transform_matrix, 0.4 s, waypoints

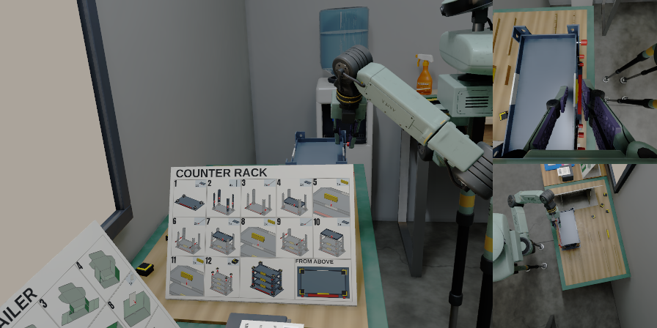R 495 114 264, 6 -49 -87, -100 -3 -6, 24. Base. Camera 509 1315 627, 20 -92 -33, -98 -19 -7
matrix: -0.005 -0.998 0.065 0.495 -0.869 -0.028 -0.494 0.114 0.495 -0.059 -0.867 0.264; gripper: 0.024
base: 0.000 0.000 0.000

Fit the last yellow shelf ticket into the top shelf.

matrix: -0.006 -1.000 -0.029 0.638 -0.912 0.018 -0.410 0.106 0.410 0.024 -0.912 0.284
